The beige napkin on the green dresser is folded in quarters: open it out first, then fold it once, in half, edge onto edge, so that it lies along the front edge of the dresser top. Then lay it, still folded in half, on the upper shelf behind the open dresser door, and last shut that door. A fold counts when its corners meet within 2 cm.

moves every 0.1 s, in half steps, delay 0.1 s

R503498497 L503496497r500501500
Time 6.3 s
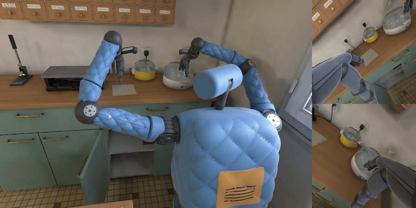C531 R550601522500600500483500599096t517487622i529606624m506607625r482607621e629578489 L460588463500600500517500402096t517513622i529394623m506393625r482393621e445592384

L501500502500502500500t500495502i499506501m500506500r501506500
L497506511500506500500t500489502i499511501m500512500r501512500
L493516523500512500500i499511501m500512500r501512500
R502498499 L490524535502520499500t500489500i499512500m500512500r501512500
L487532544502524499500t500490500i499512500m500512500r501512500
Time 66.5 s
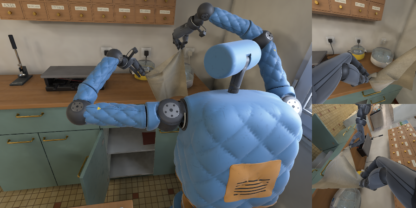C531 R535556496514582555401507514000t516540625i524552626m506549625r487548621e625539467 L487592485566572520521509403000t515461625i524449625m506453624r487452621e438593385

R506490492520472492500 L526524496502504487500
R506490494518474492500 L526522496503504489500
R507494496513480496500 L518516498503504491500
R505496496510488497500 L512508498
R503496497506494498500 L508502498
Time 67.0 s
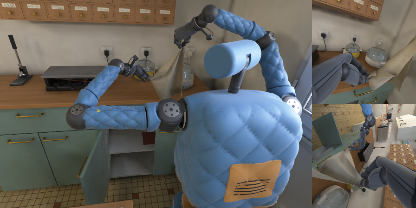C531 R536555496505571570401513493000t516540625i524552626m506549625r487548621e630539469 L493598485574564519518508402000t515461625i524449625m506453624r487452621e438596382

hold
hold
hold
hold
hold
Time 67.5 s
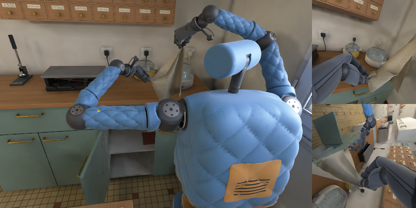C531 R536554496504570571401514492000t516540625i524552626m506549625r487548621e630539469 L493599485574564519518509402000t515461625i524450625m506453624r487452621e438597382

hold
hold
hold
hold
hold
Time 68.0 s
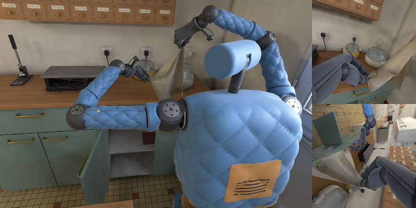C531 R536554496504570571401514492000t516539625i524552626m506549625r487548621e630539469 L493599485574564519518509402000t515461625i524450625m506453624r487452621e438597382

hold
hold
hold
hold
hold
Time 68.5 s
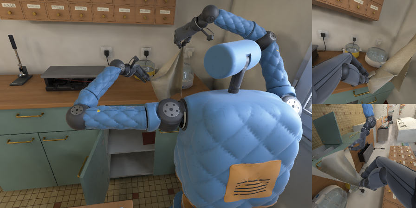C531 R536554496504570571401514492000t516539625i524552626m506549625r487548621e630539469 L493599485574564519518509402000t515461625i524450625m506453624r487452621e438597382

hold
hold
hold
hold
hold
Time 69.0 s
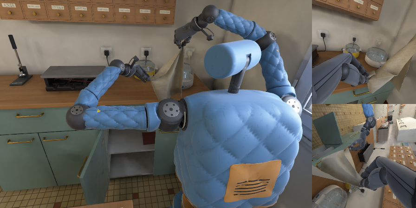C531 R536554496504570571401514492000t516539625i524552626m506549625r487548621e630539469 L493599485574564519518509402000t515461625i524450625m506453624r487452621e438597382

hold
hold
hold
hold
hold
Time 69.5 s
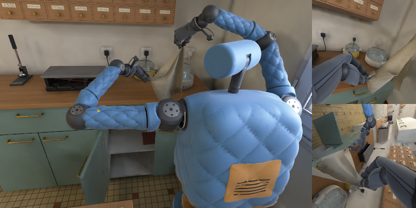C531 R536554496504570571401514492000t516539625i524552626m506549625r487548621e630539469 L493599485574564519518509402000t515461625i524450625m506453624r487452621e438597382

hold
hold
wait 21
L501496497501500497500t503485495i499508497m500501499r500498500
L499498498t502498498i500496500m500491501r499492500
L499500498501502497500t502512499i501485501m500481501r498482501
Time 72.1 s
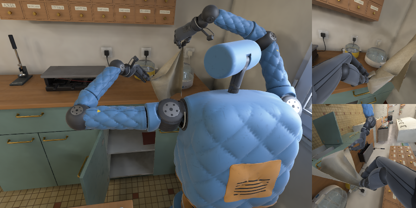C531 R536554496504570571401514492000t516539625i524552626m506549625r487548621e630539469 L493598485575563519518509402000t515461625i524449625m506452624r487451621e438597381

L499500498501502496500t502516499i502480500m500478501r498479500
L497498497500500494500t501517500i502481499m500485500r499485500
L495500497500502494500t500510500i501489499m500492500r499492499
L493512498500504487500t500503500m500497499
L492524500498508480500
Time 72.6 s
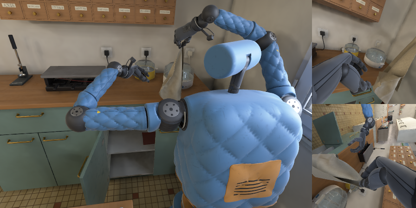C531 R536554496504570571401514492000t516539625i524552626m506549625r487548621e630539469 L492599485579559518516508402032t517478624i526429625m506430625r485430621e438598380

L488536502498510473500
L486544502497512470500
L484548503496512466500
L486544502496512468500
L492526500500508479500
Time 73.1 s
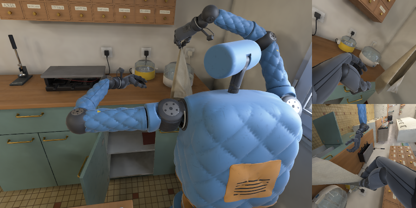C531 R536554496504570571401514492000t516539625i524552626m506549625r487548621e630539469 L488610485593535508508502400032t517477624i526429625m506429624r485429621e439600380

L498510501501504489500
L500502500
L499502498499500496500
L499502498499502496500e500504506
Re499498498 L499504498499502496500e502514506
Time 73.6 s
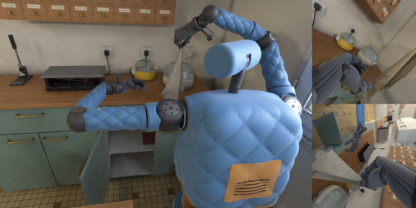C531 R536554496504570571401514492000t516539625i524552626m506549625r487548621e630539469 L486614486596526505505501400032t517477624i526429625m506429624r485429621e438599382

L502504499501502496500e502512508
L504504499501502496500e502510508
Le500508508
hold
hold
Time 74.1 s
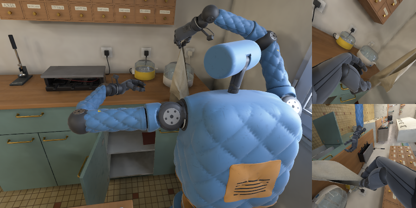C531 R536554496504570571401514492000t516539625i524552626m506549625r487548621e630539468 L486615486597524503503500400032t517477624i526429625m506429624r485429621e438602383

hold
hold
hold
hold
hold
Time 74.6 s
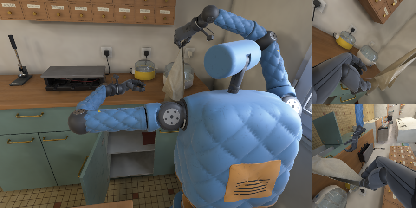C531 R536554496504570571401514492000t516539625i524552626m506549625r487548621e630539468 L486615486597524503503500400032t517477624i526429625m506429624r485429621e438603383

hold
hold
hold
hold
hold
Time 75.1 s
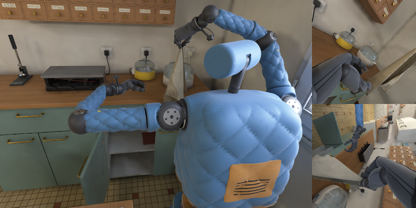C531 R536554496504570571401514492000t516539625i524552626m506549625r487548621e630539468 L486615486597524503503500400032t517477624i526429625m506429624r485429621e438603383

hold
hold
hold
hold
hold
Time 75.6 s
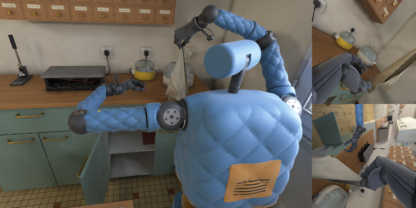C531 R536554496504570571401514492000t516539625i524552626m506549625r487548621e630539468 L486615486597524503503500400032t517477624i526429625m506429624r485429621e438603383

hold
hold
hold
hold
hold
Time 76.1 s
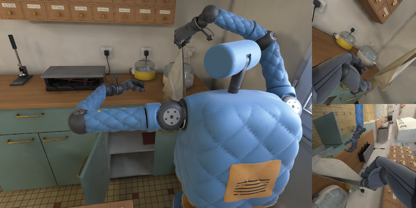C531 R536554496504570571401514492000t516539625i524552626m506549625r487548621e630539468 L486615486597524503503500400032t517477624i526429625m506429624r485429621e438603383

hold
hold
hold
hold
hold
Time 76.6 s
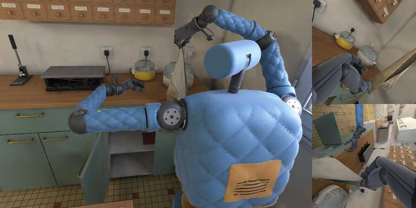C531 R536554496504570571401514492000t516539625i524552626m506549625r487548621e630539468 L486615486597524503503500400032t517477624i526429625m506429624r485429621e438603383

hold
hold
hold
hold
hold
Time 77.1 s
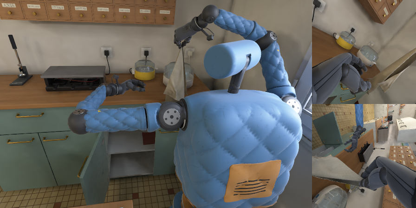C531 R536554496504570571401514492000t516539625i524552626m506549625r487548621e630539468 L486615486597524503503500400032t517477624i526429625m506429624r485429621e438603383

hold
hold
hold
hold
hold
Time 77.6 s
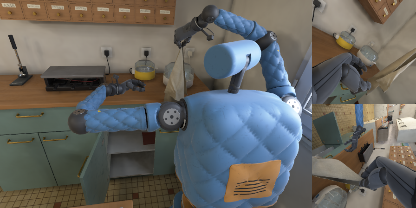C531 R536554496504570571401514492000t516539625i524552626m506549625r487548621e630539468 L486615486597524503503500400032t517477624i526429625m506429624r485429621e438603383

hold
hold
hold
hold
hold
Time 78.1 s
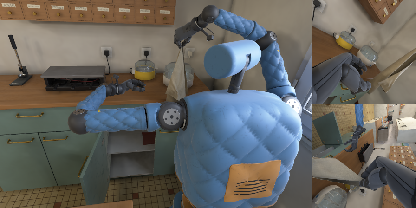C531 R536554496504570571401514492000t516539625i524552626m506549625r487548621e630539468 L486615486597524503503500400032t517477624i526429625m506429624r485429621e438603383

hold
hold
hold
hold
hold
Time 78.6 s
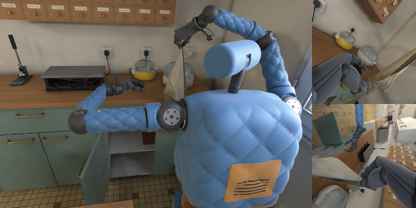C531 R536554496504570571401514492000t516539625i524552626m506549625r487548621e630539468 L486615486597524503503500400032t517477624i526429625m506429624r485429621e438603383

hold
hold
hold
hold
hold
